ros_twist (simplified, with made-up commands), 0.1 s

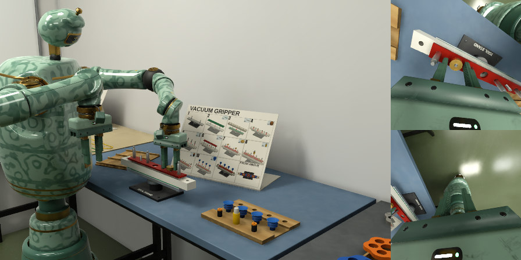R 290 -337 230, 0 0 -100, -65 -76 0, 28. L 468 -54 121, -1 1 -100, -89 47 1, 37. Base. Camera 689 -1479 586, -9 97 -23, 100 9 -1

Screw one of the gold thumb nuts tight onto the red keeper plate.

right_twist: {linear: {x: 0.000, y: 0.000, z: 0.000}, angular: {x: 0.00, y: 0.00, z: 0.00}}
right_gripper: {position: 0.028}
left_twist: {linear: {x: 0.000, y: 0.000, z: 0.000}, angular: {x: 0.00, y: 0.00, z: 0.00}}
left_gripper: {position: 0.000}
cmd_vel: {linear: {x: 0.000, y: 0.000}, angular: {z: 0.00}}
